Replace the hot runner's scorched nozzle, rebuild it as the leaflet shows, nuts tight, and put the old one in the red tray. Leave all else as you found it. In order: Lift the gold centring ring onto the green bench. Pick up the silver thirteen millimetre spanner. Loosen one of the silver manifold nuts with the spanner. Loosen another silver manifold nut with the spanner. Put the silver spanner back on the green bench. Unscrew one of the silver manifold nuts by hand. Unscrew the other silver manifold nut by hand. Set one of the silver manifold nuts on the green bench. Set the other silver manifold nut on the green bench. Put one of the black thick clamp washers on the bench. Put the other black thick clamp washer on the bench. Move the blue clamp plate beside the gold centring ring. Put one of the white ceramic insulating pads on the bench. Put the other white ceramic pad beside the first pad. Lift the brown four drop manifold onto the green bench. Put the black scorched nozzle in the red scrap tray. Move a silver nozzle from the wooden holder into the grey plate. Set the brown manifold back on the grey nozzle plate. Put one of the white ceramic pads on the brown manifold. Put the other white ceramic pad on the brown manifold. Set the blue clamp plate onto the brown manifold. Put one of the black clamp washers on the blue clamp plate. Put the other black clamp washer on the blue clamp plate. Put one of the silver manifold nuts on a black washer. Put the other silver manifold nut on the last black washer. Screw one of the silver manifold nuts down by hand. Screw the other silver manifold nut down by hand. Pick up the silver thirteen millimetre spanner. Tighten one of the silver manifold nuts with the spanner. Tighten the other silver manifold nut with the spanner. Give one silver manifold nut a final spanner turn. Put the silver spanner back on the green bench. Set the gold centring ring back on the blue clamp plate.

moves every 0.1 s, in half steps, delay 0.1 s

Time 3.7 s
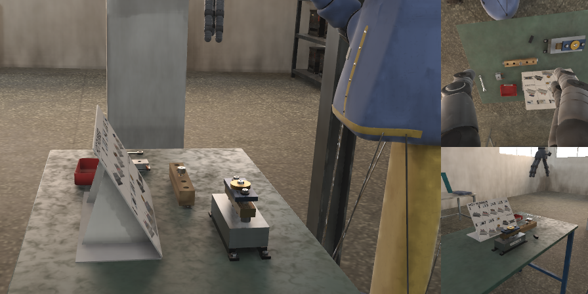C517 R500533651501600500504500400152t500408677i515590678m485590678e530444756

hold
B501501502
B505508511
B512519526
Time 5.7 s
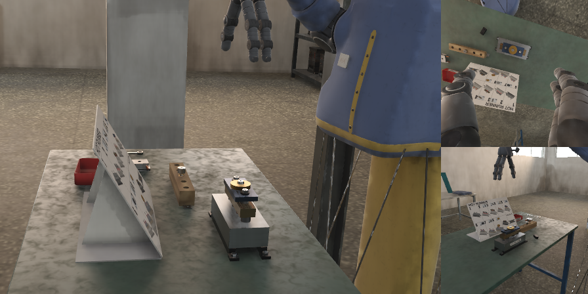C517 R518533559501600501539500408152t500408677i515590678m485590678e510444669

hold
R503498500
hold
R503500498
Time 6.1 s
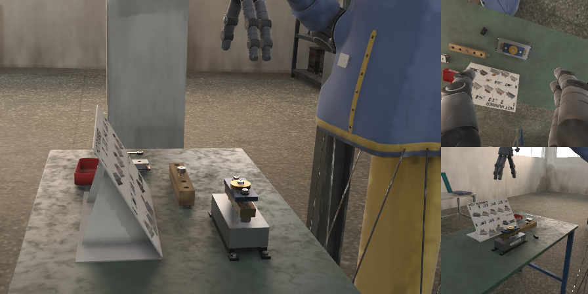C517 R518533560500600500539500408152t500408677i515590678m485590678e510444669

hold
hold
hold
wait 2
R507516500500502500500t500502500i500499500m500499500e502498499
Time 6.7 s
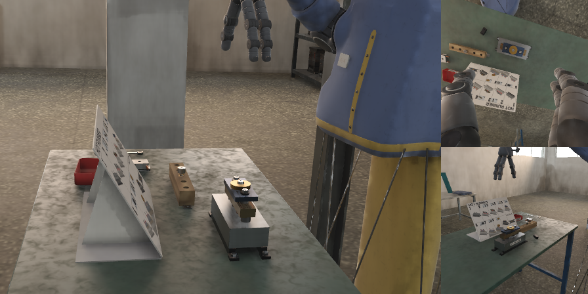C517 R518533560500600500539500408152t500408677i515590678m485590678e510444669

R510538500500504500500t500510500i500490500m500490500e506492501
R515568504500506500500t500512500i500488500m500488500e507490502
R519594506498508501500t500511499i500489499m500489499e503498500
R522612506498510501500t500501500i500499500m500499500e482524493
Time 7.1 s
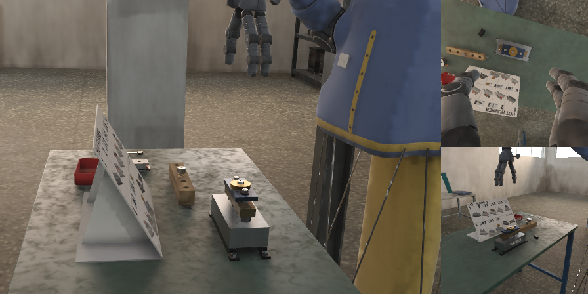C517 R519541560500600501536501407141t500417677i515581679m485581679e511442670

R522618506499510498500t500511503i500492502m500492502e462552486
R519622506499512498500t500499500i500498500m500498500e451570482
R519620506497512500500t500501499e453574481
R522614506498510501500t500504500i500496500m500496500e459572479
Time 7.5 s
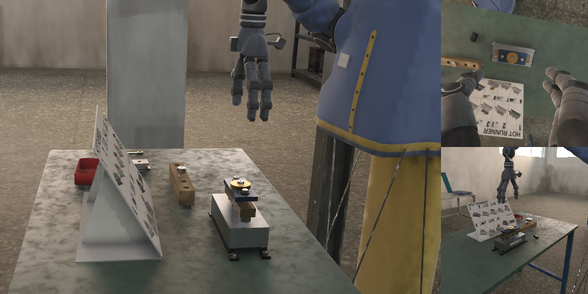C517 R523569562500600501528501404127t500424678i515574679m485574679e506451667

R523604508498508501500t500519502i500486502m500486502e466568478
R519580506498506501500t500499499i500502499m500502499e477552482
R512552503
R507522500t500489498
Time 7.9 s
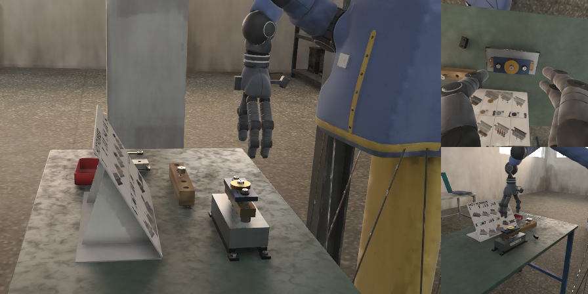C517 R526588563500600500522500403110t500434679i515567680m485567680e499463662

hold
hold
R503498500
hold
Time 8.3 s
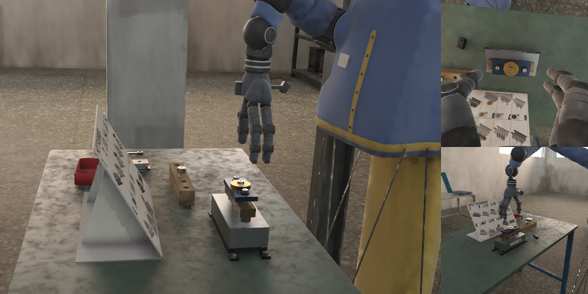C517 R527591563500600500522500403129t500423677i515575678m485575678e499465662

hold
R503498498
R505496496
hold
R504498499
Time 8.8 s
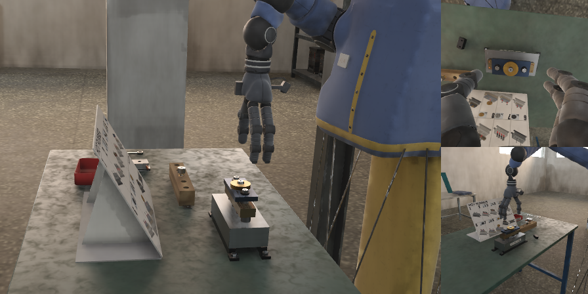C517 R527591563500600500522500403130t500423677i515575678m485575678e499465661

hold
hold
R501506502500482500500t500509500i500491500m500491500
R498516504499458498500t500513500i500487500m500487500
R495526504499432498500i500487500m500487500e501496502
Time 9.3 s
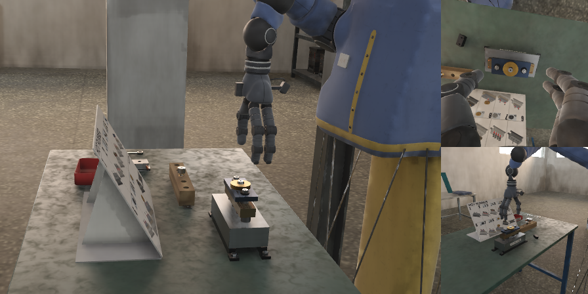C517 R527592563500600500531500405120t500428677i515570678m485570678e499465661

R492534506497412500500t500506499i500487500m500487500e504492499
R492538506497404500500t500504500i500487501m500487501e506492498
R492540506498400497500t500504500i500487500m500487500e506496495
R492540506498400497500t500507500i500488496m500488496e508496491
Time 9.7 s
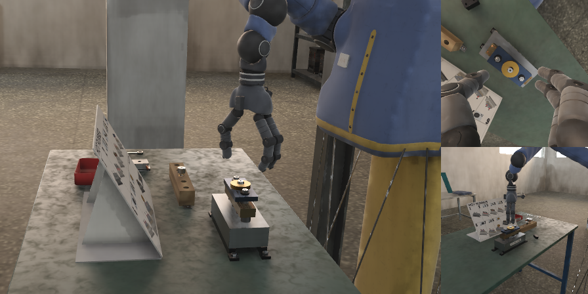C517 R525600564502600499582498442094t500437677i515554678m485554678e500464661

R492538506498400497500t500509500i500488490m500488490e512496486
R492536506499410498500t500510500i500493492m500493492e512498483
R494530505499432498500t500510499i500495492m500495492e511502482
R497520502500458500500t500512492i500497494m500497494
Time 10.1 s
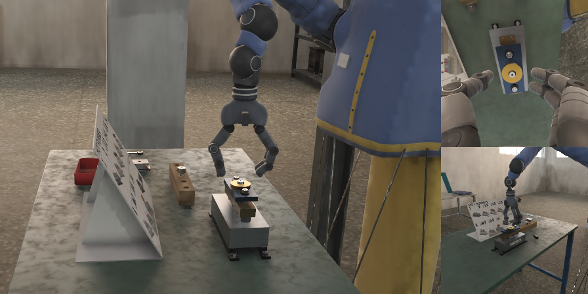C517 R523608566505600500600495501072t500446677i515540670m485540670e503462658

R498508501500482500500t500512487
Rt500510495i500496497m500496497
Rt500498501i500500499m500500499
R503498500t500500498
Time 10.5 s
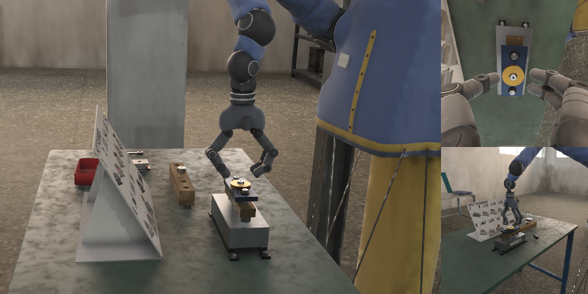C517 R523610566505600501598495520052t500462667i515536664m485536664e504462657

R503502498t500504497i500497500m500497500
R502510493t500512496i500492498m500492498
R504520492t500500497i500501500m500501500
R504526495t500496497
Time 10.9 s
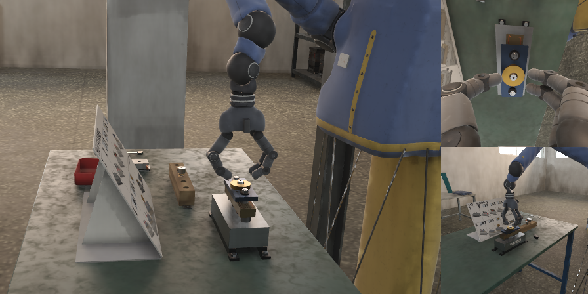C517 R523611566505600501598495519045t500465665i515533663m485533663e504463656

R503526498
R503520500
R503512500
hold
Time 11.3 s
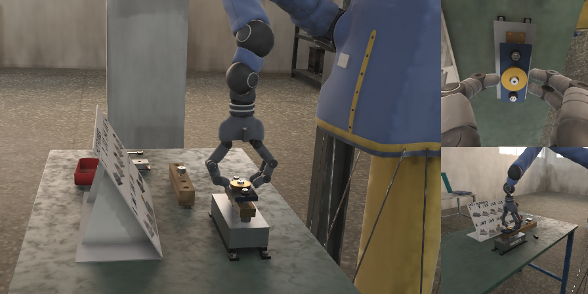C517 R523617565505600501598495519053t500461662i515537663m485537663e503467654

hold
Rt500503498i500497497m500497497
Rt500506497i500495497m500495497
Rt500505497
Rt500498500i500496499m500496499
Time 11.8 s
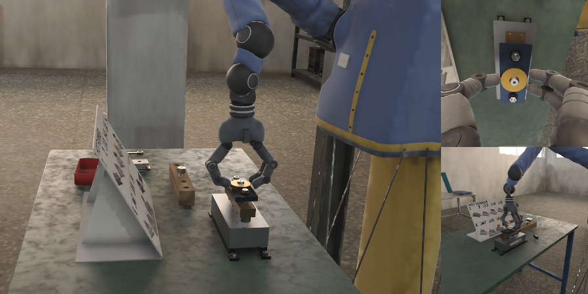C517 R523618565505600501598495519047t500464661i515534661m485534661e502467654

Rt500497501i500494499m500494499
hold
Ri500495500m500495500
Ri500495500m500499500
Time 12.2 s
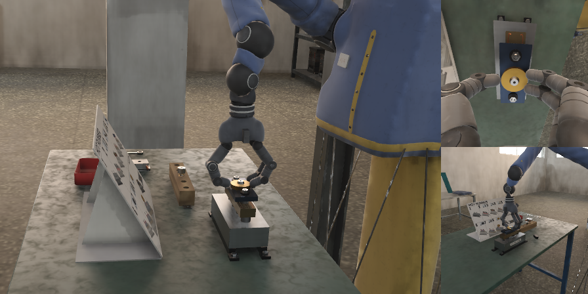C517 R523618565505600501598495519044t500462661i515528660m485528660e502467654

Ri500495500m500501500
Rt500504498i500499499m500498499
Rt500511495i500494497m500493497
Rt500516493i500489495m500488495
